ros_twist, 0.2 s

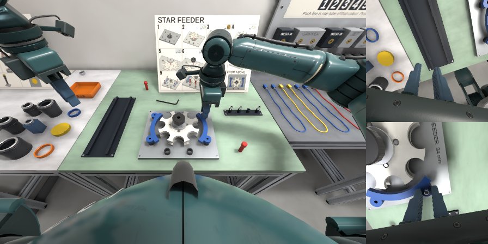R 435 -76 53, 2 1 -100, 100 -1 2, 18. L 373 290 161, -1 -1 -100, -57 -82 1, 22. Base. Head 0 49. Camera 107 0 372, 66 0 -75, 0 -100 0

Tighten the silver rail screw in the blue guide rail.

right_twist: {linear: {x: 0.000, y: 0.000, z: 0.000}, angular: {x: -0.04, y: -0.04, z: 2.18}}
right_gripper: {position: 0.018}
left_twist: {linear: {x: 0.000, y: 0.000, z: 0.000}, angular: {x: 0.00, y: 0.00, z: 0.00}}
left_gripper: {position: 0.022}
cmd_vel: {linear: {x: 0.000, y: 0.000}, angular: {z: 0.00}}
head: {pan: 0.00, tilt: 0.00}
